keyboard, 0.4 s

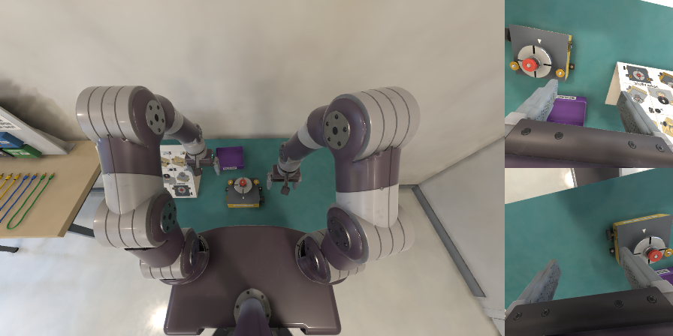R 119 620 315, 0 100 0, -100 0 0, 94. L -199 610 378, 0 100 0, -100 0 0, 94. Base. Head 0 57. Camera 859, 0 84 54, 100 0 0

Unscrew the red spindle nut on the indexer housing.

B 10 -15 -0.4
